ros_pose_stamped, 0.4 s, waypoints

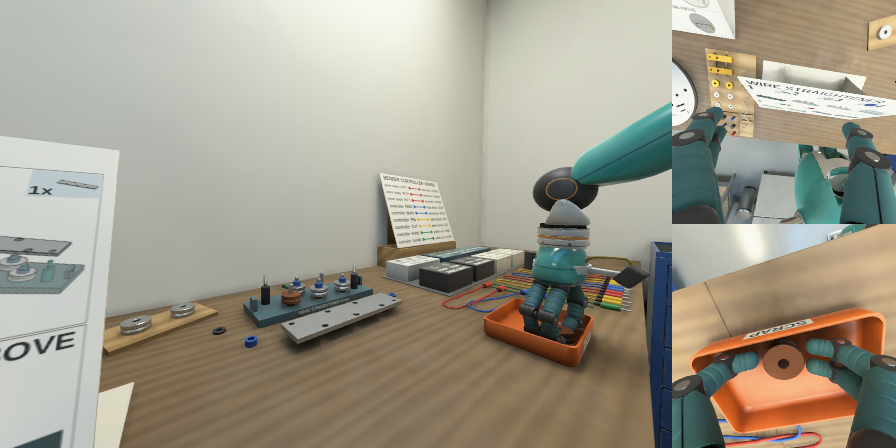R 205 -561 6, 0 0 -100, 29 96 0, 46, tips 0 -33 130, 12 29 131, -12 30 131. L 487 283 377, 0 0 -100, 0 -100 0, 126, tips 0 75 145, 12 -74 147, -12 -74 147. Base. Head -41 2. Camera 175 -60 201, 75 -66 -4, -66 -75 0
right_pose: {position: {x: 0.2048, y: -0.5607, z: 0.0056}, orientation: {x: -0.147, y: -0.989, z: -0.001, w: 0.000}}
right_gripper: {position: 0.0458}
right_thumb: {thumb_x: 0.0000, thumb_y: -0.0334, thumb_z: 0.1298}
right_index: {index_x: 0.0115, index_y: 0.0291, index_z: 0.1312}
right_middle: {middle_x: -0.0115, middle_y: 0.0300, middle_z: 0.1311}
left_pose: {position: {x: 0.4874, y: 0.2832, z: 0.3767}, orientation: {x: -1.000, y: -0.001, z: 0.001, w: 0.000}}
left_gripper: {position: 0.1261}
left_thumb: {thumb_x: 0.0000, thumb_y: 0.0751, thumb_z: 0.1454}
left_index: {index_x: 0.0115, index_y: -0.0741, index_z: 0.1465}
left_middle: {middle_x: -0.0115, middle_y: -0.0741, middle_z: 0.1465}
base: {forward: 0.0000, left: 0.0000, turn_left: 0.000}
head: {pan: -0.722, tilt: 0.037}

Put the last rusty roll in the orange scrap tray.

right_pose: {position: {x: 0.2049, y: -0.5607, z: 0.0182}, orientation: {x: -0.147, y: -0.989, z: -0.001, w: 0.000}}
right_gripper: {position: 0.0466}
right_thumb: {thumb_x: 0.0000, thumb_y: -0.0332, thumb_z: 0.1298}
right_index: {index_x: 0.0115, index_y: 0.0314, index_z: 0.1311}
right_middle: {middle_x: -0.0115, middle_y: 0.0321, middle_z: 0.1311}
left_pose: {position: {x: 0.4873, y: 0.2833, z: 0.3767}, orientation: {x: -1.000, y: -0.001, z: 0.001, w: 0.000}}
head: {pan: -0.720, tilt: 0.037}
